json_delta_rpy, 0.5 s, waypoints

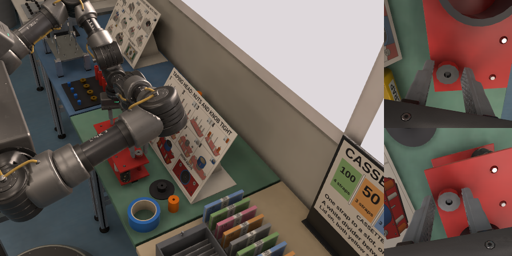R 458 -23 107, 0 0 -100, -100 2 0, 36. L 455 167 106, 0 0 -100, -96 28 0, 36. Camera 105 -903 1064, 40 63 -66, 87 -49 6

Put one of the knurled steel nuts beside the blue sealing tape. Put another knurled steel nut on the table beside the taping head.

{"right": {"position": {"x": -0.4, "y": 0.1, "z": -0.6}, "rotation": {"roll": -0.3, "pitch": 0.3, "yaw": -51.9}}, "left": {"position": {"x": 0.3, "y": -0.3, "z": 0.3}, "rotation": {"roll": 0.0, "pitch": -0.1, "yaw": -52.3}}}
